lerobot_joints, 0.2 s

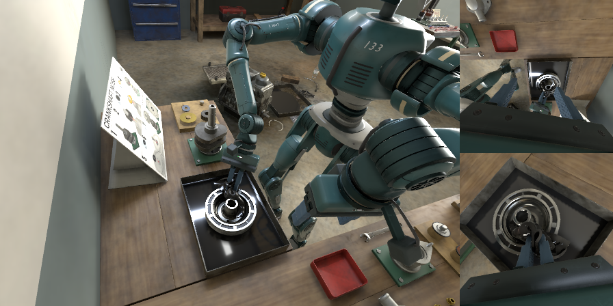R joints 89 7 -123 85 -124 35 64, 517 63 74, 41 35 -84, 64 -77 -1, 12. L joints 109 48 -103 64 -67 98 82, 534 347 334, -8 -19 -98, 91 -42 0, 76. Torso joints 456. Base. Camera 819 443 699, -42 -58 -70, -86 49 11
{"right_j1.pos": 88.7, "right_j2.pos": 7.2, "right_j3.pos": -123.3, "right_j4.pos": 85.1, "right_j5.pos": -123.5, "right_j6.pos": 34.5, "right_j7.pos": 63.5, "right_grip.pos": 11, "left_j1.pos": 108.7, "left_j2.pos": 48.2, "left_j3.pos": -102.6, "left_j4.pos": 64.5, "left_j5.pos": -67.5, "left_j6.pos": 98.4, "left_j7.pos": 82.0, "left_grip.pos": 69, "t1.pos": 456.2, "forward.pos": 0.0, "left.pos": 0.0, "turn_left.pos": 0.0}

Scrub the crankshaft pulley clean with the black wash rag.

{"right_j1.pos": 87.0, "right_j2.pos": 4.0, "right_j3.pos": -124.0, "right_j4.pos": 70.7, "right_j5.pos": -107.0, "right_j6.pos": 30.2, "right_j7.pos": 45.3, "right_grip.pos": 7, "left_j1.pos": 108.6, "left_j2.pos": 47.9, "left_j3.pos": -102.6, "left_j4.pos": 63.8, "left_j5.pos": -67.5, "left_j6.pos": 98.5, "left_j7.pos": 81.7, "left_grip.pos": 69, "t1.pos": 455.8, "forward.pos": 0.1, "left.pos": 0.0, "turn_left.pos": 0.0}
